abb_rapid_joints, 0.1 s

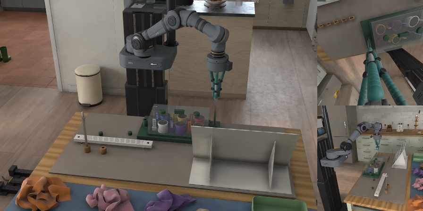R joints -25 -34 48 58 -25 88 2, 448 468 238, 0 1 -100, 51 -86 -1, 9. Torso joints 878. Base. Camera 2205 544 1141, -86 -17 -48, -19 98 -2
MoveAbsJ [-24.7,-33.8,47.5,58.4,-25.5,87.6,2.1], vmax, fine, tool0;
g_MoveTo 8.6;
Set_torso [878.3];
Set_base [0.0,0.0,0.0];

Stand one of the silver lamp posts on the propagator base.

MoveAbsJ [-25.4,-33.0,47.9,57.6,-26.1,88.8,1.7], vmax, fine, tool0;
g_MoveTo 25.8;
Set_base [0.0,0.2,0.0];
